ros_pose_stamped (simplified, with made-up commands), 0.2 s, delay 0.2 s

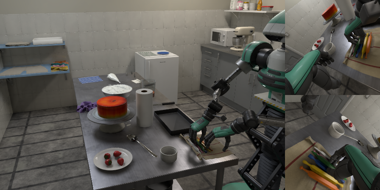R 541 -9 869, 2 0 -100, 100 4 2, 13, tips 15 31 125, 21 58 125, 4 59 125, -13 54 122, -28 54 109. L 551 170 945, 11 -10 -99, -73 67 -14, 60, tips 15 -10 124, 21 -84 125, 4 -85 125, -13 -85 121, -28 -87 109. Base. Camera 1228 1047 1594, -31 -89 -34, -94 33 -1
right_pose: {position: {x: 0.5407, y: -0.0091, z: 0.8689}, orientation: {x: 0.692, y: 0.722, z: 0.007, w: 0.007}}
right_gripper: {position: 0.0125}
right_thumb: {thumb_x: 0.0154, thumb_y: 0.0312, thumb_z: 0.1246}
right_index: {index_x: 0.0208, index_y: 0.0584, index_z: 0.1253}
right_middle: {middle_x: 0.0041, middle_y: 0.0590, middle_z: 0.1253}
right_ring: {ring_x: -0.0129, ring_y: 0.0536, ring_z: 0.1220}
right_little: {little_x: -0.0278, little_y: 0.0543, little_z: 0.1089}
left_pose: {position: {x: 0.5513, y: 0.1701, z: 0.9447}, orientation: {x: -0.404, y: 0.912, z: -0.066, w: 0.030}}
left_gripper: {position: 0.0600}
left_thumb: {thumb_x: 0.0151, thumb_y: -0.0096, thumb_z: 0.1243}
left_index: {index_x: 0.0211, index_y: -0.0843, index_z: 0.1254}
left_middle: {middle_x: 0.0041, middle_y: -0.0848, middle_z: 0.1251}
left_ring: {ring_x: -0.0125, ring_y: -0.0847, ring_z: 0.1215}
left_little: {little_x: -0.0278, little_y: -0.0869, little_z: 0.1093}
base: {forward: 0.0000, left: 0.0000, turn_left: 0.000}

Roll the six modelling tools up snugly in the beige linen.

right_pose: {position: {x: 0.5406, y: -0.0090, z: 0.8685}, orientation: {x: 0.692, y: 0.722, z: 0.007, w: 0.007}}
right_gripper: {position: 0.0000}
right_thumb: {thumb_x: 0.0164, thumb_y: 0.0462, thumb_z: 0.1196}
right_index: {index_x: 0.0210, index_y: 0.0514, index_z: 0.1226}
right_middle: {middle_x: 0.0040, middle_y: 0.0537, middle_z: 0.1239}
right_ring: {ring_x: -0.0127, ring_y: 0.0538, ring_z: 0.1214}
right_little: {little_x: -0.0270, little_y: 0.0554, little_z: 0.1087}
left_gripper: {position: 0.0599}
left_thumb: {thumb_x: 0.0152, thumb_y: -0.0096, thumb_z: 0.1243}
left_index: {index_x: 0.0211, index_y: -0.0839, index_z: 0.1256}
left_middle: {middle_x: 0.0041, middle_y: -0.0846, middle_z: 0.1250}
left_ring: {ring_x: -0.0125, ring_y: -0.0849, ring_z: 0.1215}
left_little: {little_x: -0.0276, little_y: -0.0860, little_z: 0.1092}
base: {forward: 0.0001, left: 0.0000, turn_left: 0.000}
